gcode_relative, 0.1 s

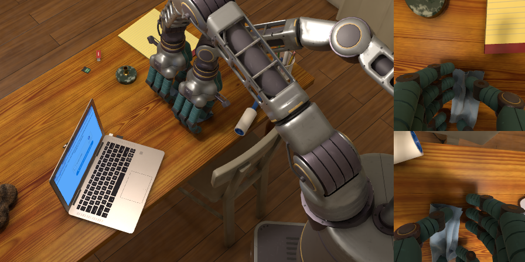R 480 531 33, -10 9 -99, -74 66 13, 29, tips 0 -30 232, 37 27 235, 0 28 235, -37 27 235. L 601 633 38, -3 4 -100, 74 -67 -5, 23, tips 0 28 231, 37 -23 234, 0 -23 234, -37 -24 234. Camera -635 497 1679, 54 2 -84, 6 -100 2

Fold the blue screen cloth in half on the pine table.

T1 G91 G1 X0.0 Y0.0 Z0.0 A0.0 B0.0 C0.0 S32.2
T2 G91 G1 X3.2 Y-2.0 Z1.2 A0.0 B0.0 C0.0 S18.6
T2 M100 (thumb) 0.0 1.0 0.8
T2 M100 (ring) 0.0 -0.9 0.7
